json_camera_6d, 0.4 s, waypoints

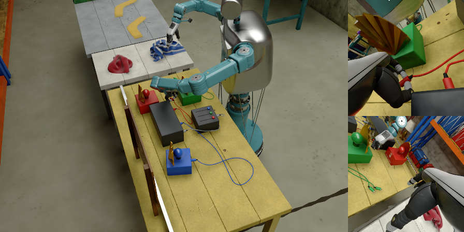R -6 -500 2076, 6 70 71, -67 56 -49, 71, tips 15 -12 123, 16 105 124, 6 44 74. L -13 -100 1949, 3 72 70, -68 52 -51, 2, tips 18 -34 106, 19 -58 107, 7 -45 63. Base. Camera 2159, -6 -70 -71
{"right": {"position": [-0.006, -0.500, 2.076], "rotation": [0.741, 0.447, -0.501, -0.669, 0.556, -0.493], "gripper": 0.071, "thumb": [0.015, -0.012, 0.123], "index": [0.016, 0.105, 0.124], "middle": [0.006, 0.044, 0.074]}, "left": {"position": [-0.013, -0.100, 1.949], "rotation": [0.730, 0.461, -0.505, -0.683, 0.523, -0.510], "gripper": 0.002, "thumb": [0.018, -0.034, 0.106], "index": [0.019, -0.058, 0.107], "middle": [0.007, -0.045, 0.063]}, "base": [0.000, 0.000, 0.000]}

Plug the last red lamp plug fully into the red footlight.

{"right": {"position": [-0.006, -0.500, 2.076], "rotation": [0.741, 0.446, -0.502, -0.669, 0.557, -0.493], "gripper": 0.071, "thumb": [0.015, -0.012, 0.123], "index": [0.016, 0.105, 0.124], "middle": [0.006, 0.044, 0.074]}, "left": {"position": [-0.030, -0.112, 1.961], "rotation": [0.868, 0.322, -0.379, -0.495, 0.621, -0.607], "gripper": 0.000, "thumb": [0.020, -0.041, 0.103], "index": [0.020, -0.050, 0.103], "middle": [0.007, -0.045, 0.062]}, "base": [0.000, 0.000, 0.000]}
